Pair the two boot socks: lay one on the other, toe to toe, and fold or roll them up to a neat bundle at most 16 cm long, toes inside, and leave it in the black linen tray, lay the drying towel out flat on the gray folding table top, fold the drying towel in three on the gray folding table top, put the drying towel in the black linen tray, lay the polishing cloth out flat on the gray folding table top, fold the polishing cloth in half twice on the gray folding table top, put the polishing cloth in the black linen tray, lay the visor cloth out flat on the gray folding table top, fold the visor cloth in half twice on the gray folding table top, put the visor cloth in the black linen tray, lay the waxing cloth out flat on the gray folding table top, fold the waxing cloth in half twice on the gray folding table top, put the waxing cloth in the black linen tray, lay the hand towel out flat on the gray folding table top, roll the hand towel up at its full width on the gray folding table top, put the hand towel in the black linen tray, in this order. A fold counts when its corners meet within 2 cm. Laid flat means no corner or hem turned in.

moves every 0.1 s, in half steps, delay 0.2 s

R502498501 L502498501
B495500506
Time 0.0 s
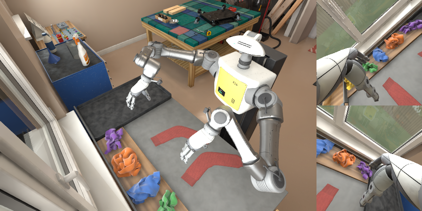C547 R461693437499600503411501454103t509490633i525612635m507613635r489613631e483660535 L527696359499600498588501547104t509510633i525388635m506387635r489387631e602704327

B482500520
B467499536
B457498545
B458498544
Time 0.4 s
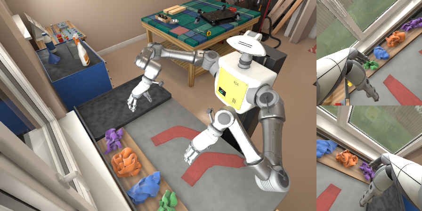C547 R465694433500600503413501451103t509490633i525612635m507613635r489613631e485660533 L534697357500600499587501550104t509510633i525388635m507387635r489387631e609704327

B469499533
B485500516
hold
hold
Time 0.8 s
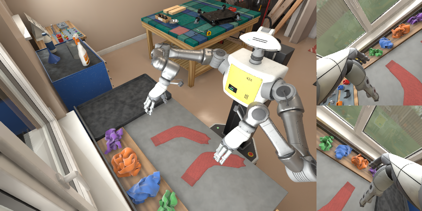C547 R488691425498600502419500441103t509490633i525612635m507613635r489613631e493660524 L565695357499600498581502559104t509510633i525388635m506387635r489387631e641704335

hold
hold
hold
hold
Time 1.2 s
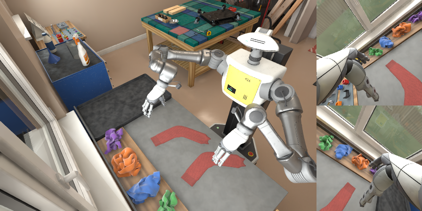C547 R485693424499600503419501441103t509490633i525612635m507613635r489613631e493661523 L562696356500600499581501559104t509510633i525388635m507387635r489387631e642704336

hold
hold
hold
hold
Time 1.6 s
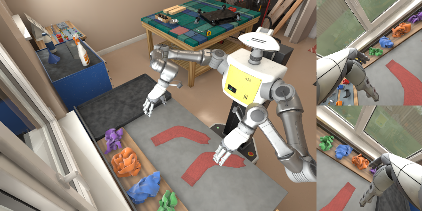C547 R486693424499600503419501441103t509490633i525612635m507613635r489613631e494660523 L563696356500600498581501559104t509510633i525388635m507387635r489387631e642704336

R503498503 L503498503
R501500501 L501500501
Re497498497 Le503500503
hold
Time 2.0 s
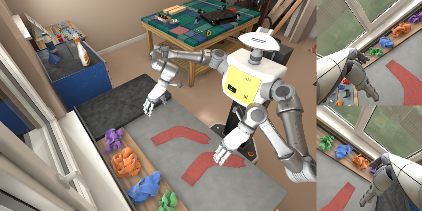C547 R486693424499600503419501441103t509490633i525612635m507613635r489613631e494660524 L563696357499600498581501559104t509510633i525388635m507387635r489387631e642704336

Re497490500 Le508494503
Re497488500 Le511492503
R501498501e497484500 L501498501e513488505
Re497486500 L501502501e514492506
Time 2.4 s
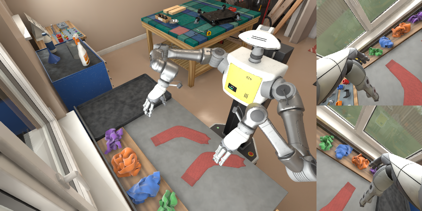C547 R486693424499600503419501441103t509490633i525612635m507613635r489613631e493659524 L563696356499600498581501559104t509510633i525388635m507387635r489387631e643703336

Re497484500 Le514488506
Re497482500 Le515488507
Re497482500 Le515486507
Re497482500 Le515486507
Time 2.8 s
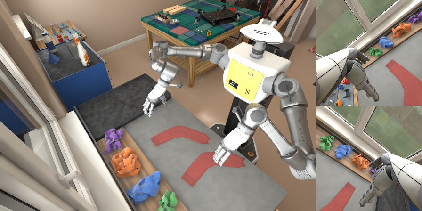C547 R486693424499600503419501441103t509490633i525612635m507613635r489613631e493655525 L563696356500600498581501559104t509510633i525388635m507387635r489387631e647700337

Re497482500 Le515486507
Re497482500 Le514486509
Re499482499 Le515486510
Re499482499 Le515484510
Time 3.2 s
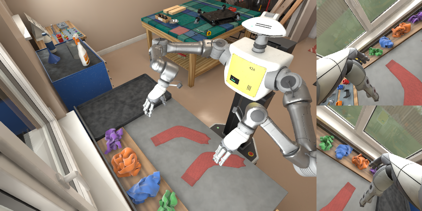C547 R486693424499600503419501441103t509490633i525612635m507613635r489613631e492651525 L563696356500600498581501559104t509510633i525388635m507387635r489387631e650697339

Re499482499 Le515482510
Re499482499 Le515482510
Re499482499 Le515482510
R501496501e500484497 L503498503e511484509
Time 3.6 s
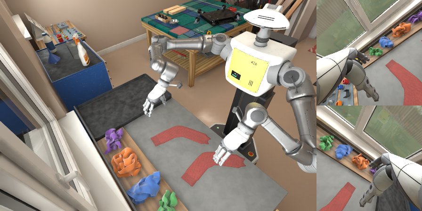C547 R486693424499600503419501441103t509490633i525612635m507613635r489613631e492646526 L563696356500600498581501559104t509510633i525388635m507387635r489387631e654694341

Re500490497 Le507488507
Re500494497 Le504492504
Re500494497 L501496501e501492504
L501496501
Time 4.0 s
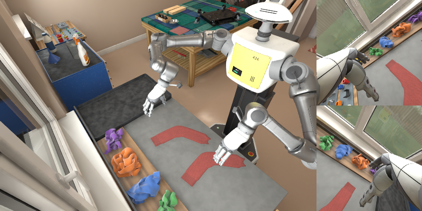C547 R486693424499600503419501441103t509490633i525612635m507613635r489613631e492643526 L563696356500600498581501559104t509510633i525388635m507387635r489387631e657690342

hold
hold
hold
E497501
E483505
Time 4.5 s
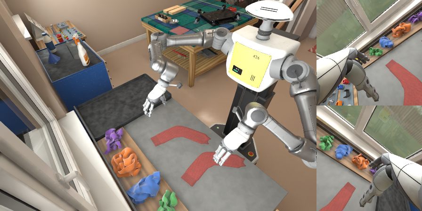C547 R486693424499600503419501441103t509490633i525612635m507613635r489613631e492642526 L563696356500600498581501559104t509510633i525388635m506387635r489387631e657689343

E463512
E451515
E459513
hold
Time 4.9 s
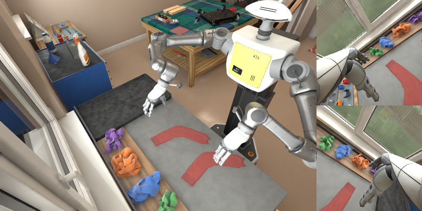C547 R486693424499600503419501441103t509490633i525612635m507613635r489613631e492641526 L563696356499600498581501559104t509510633i525388635m507387635r489387631e657689343

hold
hold
hold
hold
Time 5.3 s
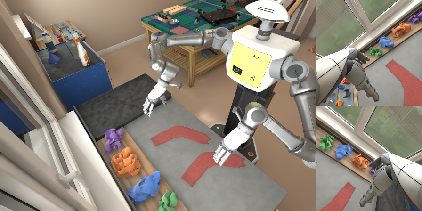C547 R486693424499600503419501441103t509490633i525612635m507613635r489613631e492641526 L563696356499600498581501559104t509510633i525388635m507387635r489387631e657689343

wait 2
Le510466482
Le524422466
Le528398461
Le524394466
L502498501e518396471
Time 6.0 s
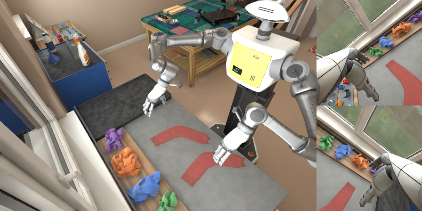C547 R486693424499600503419501441103t509490633i525612635m507613635r489613631e492641526 L563696357500600498581501559104t509510633i525388635m507387635r489387631e660682339

Le513400478
Le509404484
Le504410491
Re500496497 Le502414494
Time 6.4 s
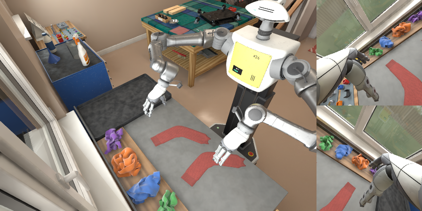C547 R486693424499600503419501441103t509490633i525612635m507613635r489613631e492642526 L563696357500600498581501559104t509510633i525388635m506387635r489387631e664660333

Re498498496 Le497418498
Le496426499
Le490430503
Le489434505
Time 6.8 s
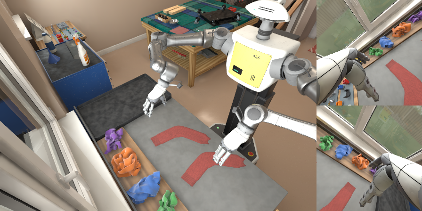C547 R486693424499600503419501441103t509490633i525612635m507613635r489613631e492641526 L563696356500600498581501559104t509510633i525388635m506387635r489387631e665642332

Le487436508
Le484438509
Le483438510
Le479438512
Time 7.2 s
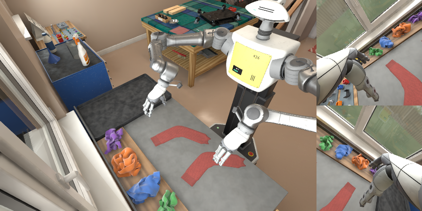C547 R486693424499600503419501441103t509490633i525612635m507613635r489613631e492641526 L563696356500600498581501559104t509510633i525388635m506387635r489387631e663627333

R509504491t500503501i500497501m500497500r500497500 L508500506500502500500t500497501i500503501m500503500r500504500e488456511
R520508472t501507501i500493501m500493500r500493500 L516504511500504500500t501493501i500507501m500507500r500507500
R534518448500498500500t502510500i500490500m500490500r500490500 L529514518500508500500t502490500i500510500m500510500r500510500
R547524423t502511500i500490500m500489500r500489500 L544522521500512500500t502490500i500510500m500511500r500510500
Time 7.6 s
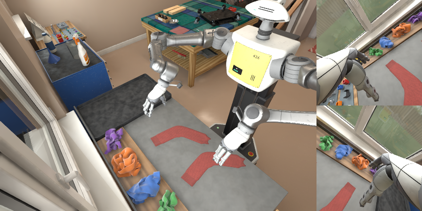C547 R486693423499600502419501441103t509490633i525612635m507612635r489612631e492641525 L563696357499600498581502559104t509510633i525388635m506388635r489388631e661615335

R553528415500498500500t501509499i500491499m500489500r500489500 L549524524500516500500t502491499i500509499m500511500r500511500e532508500
R550528418499498502500t501509500i500491500m500489500r500489500 L544526524500516500500t501491500i500509500m500511500r500511500e514476508
R546532425499498502500t502509500i500490500m500489500r500490500 L539524525500514500500t502490500i500510500m500511500r500511500e489440516
R544536426499498502500t502510500i500490500m500489500r500490500 L538526526501514498500t502490500i500511500m500511500r500511500e475432519
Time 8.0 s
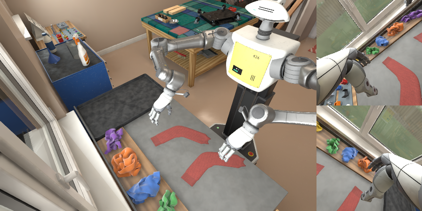C547 R495698409500600503420501440079t511503634i525599636m506599635r489599631e493644509 L571700361499600498585502552080t511497634i525401636m506401635r489401631e667617335

R544538426t502511500i500489500m500489500r500489500e527534416 L538530526501516498500t502489500i500511500m500511500r500510500e478454514
R544538426497496500500t500505500i500497500m500498500r500495500 L540534523501516498500t500495500i500503500m500502500r500505500e492488504
R543536428t500498500i500499500m500499500r500499500 L533532519501514498500t500502500i500501500m500501500r500501500
R543534432t500499500i500498500m500498500r500499500 L519518511t500501500i500502500m500502500r500502500
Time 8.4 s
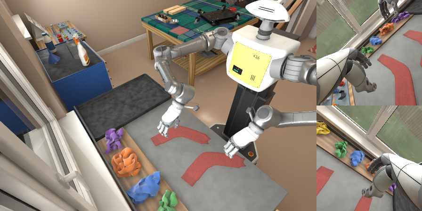C547 R504706393499600503420501439054t513515634i525586636m506585635r489586631e497650491 L579706366498600498591502542054t513485634i525414635m506415635r489414631e664606338

R537532443499498502500t501503500i500496500r500498500 Lt501497500i500504500
R521518471 L499498504500502500500t501486499i500507499m500503499
Rt500509499i500495499m500497499 Lt500499500i500501500m500501500
Rt500499500i500499500m500499500 Lt500500501
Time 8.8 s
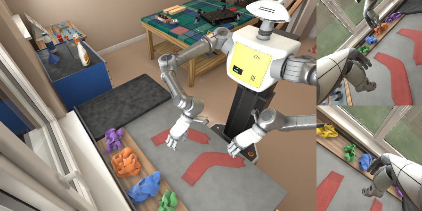C547 R514714378499600503422501438050t513516634i525583636m506582635r489583631e504654477 L583711368499600499593502536050t513484634i525417636m506418635r489418631e666608338

Rt500500501i500501500m500501500 Lt499503501
R500498503t500498501m500501501
Ri500501500m500501500
hold
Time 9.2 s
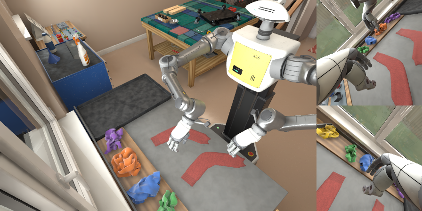C547 R514714377498600503422500438044t514520634i525580635m506581635r489582631e505655476 L583711368499600498593502535045t514480634i525419636m506419635r489418631e666608338

R500496503 L502498504
hold
hold
hold
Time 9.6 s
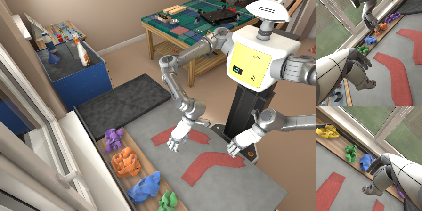C547 R514715376498600503422500438045t513520634i525581635m506581635r489582631e505655476 L583711368499600499593502536044t514480634i525419636m506419635r489418631e666608338

R510514490 L502510504500502500500
R521530473500498500500 L504526505500504500500e498534489
R531546456500496500500 L505546503500506500500e500558483
R537554448 L503560502500508500500e501570481
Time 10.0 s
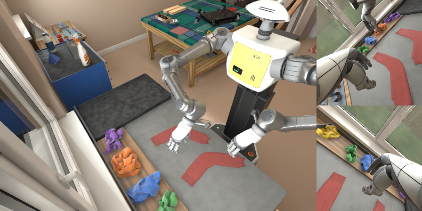C547 R515717375499600503422501437045t513520634i525581635m506582635r489582631e506655475 L583712369499600498594502535044t514480634i525419636m506419635r489418631e666609337

R538560446498498499500 L505564503500510500500e501574484
R533562450498496499500 L505562506500510500500e505574486
R527558458497496500500 L509558509502510501500
R523556467497496500500 L510558510500510503500
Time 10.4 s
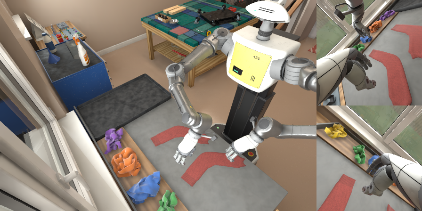C547 R523728363499600503423502436045t514520634i525581635m506582635r489582631e514662464 L584725369500600499596501529044t514479634i525419636m506419635r489418631e666622334

R516552477497496500500 L511554508499510502500
R510552485 L511552508500510500500
R506550495499498502500 L515548510500516500500e497534498
R503546500499496502500e521532495 L521546512500524500500
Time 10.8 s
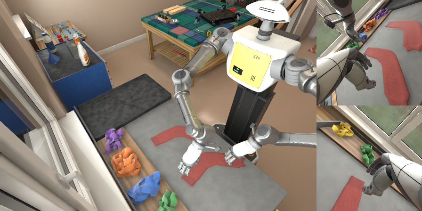C547 R527740356499600503425501433045t514520634i525581635m506582635r489582631e522668457 L586737370499600499598501522044t514479634i525419636m506419635r489418631e666634332

R502542504 L526544518500528500500
R499544504498498499500 L528544522502526501500
R500540503498498499500 L532538525502526501500e509528501
R502540504 L536536525500526500500
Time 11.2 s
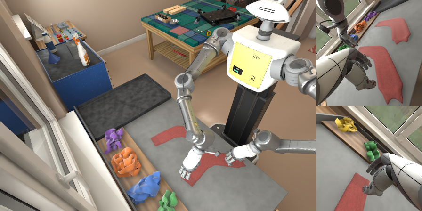C547 R527751356499600503427501432045t514520634i525581635m506582635r489582631e526674456 L591748373499600499600501505044t514479634i525419636m506419635r489418631e667641332

R500530503499498502500 L531528522500522500500
R500520503 L522520518500516500500
R500510503 L512508511
L503500507
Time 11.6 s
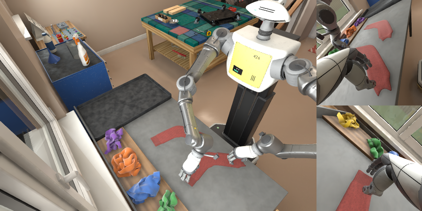C547 R527759355499600502428501431045t514520634i525581635m506582635r489582631e529678455 L597755377498600499599501487044t514479634i525419636m506419635r489418631e670646332

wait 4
R502496504
L499498504
hold
R500496503
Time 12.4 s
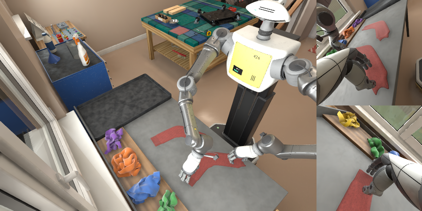C547 R528760355499600502428501431045t514520634i525581635m506582635r489582631e530679455 L598756378498600499599501486044t514479634i525419636m506419635r489418631e671647333

hold
hold
R502506504 L500506503
R500514503 L500516503
R500518503 L502520501
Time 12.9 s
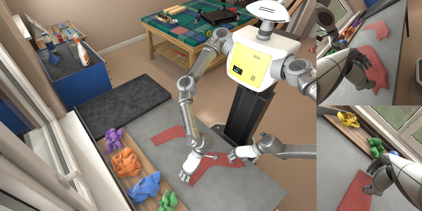C547 R527759355499600502428501431045t514520634i525581635m506582635r489582631e530679455 L598756378498600499599501486044t514479634i525419636m506419635r489418631e670648333

R500516503 L502518501
R502510504 L500510503
hold
hold
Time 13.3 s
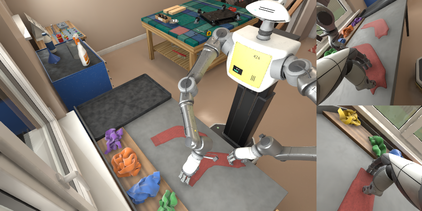C547 R528764355499600502428501431045t514520634i525581635m506582635r489582631e532680455 L598760378499600499599501486044t514479634i525419636m506419635r489418631e670651333

hold
R500498503
R500500503 L502500501
R500502503 L500502503
R500504503 L500504503
L500504503
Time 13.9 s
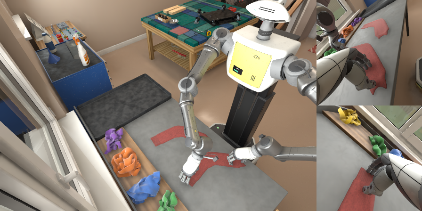C547 R528764355499600502428501431045t514520634i525581635m506581635r489582631e532681455 L598760378498600499599501486044t514479634i525419636m506419635r489418631e670652333

R502504504
L500502503
L500504503
R500502503t500501499
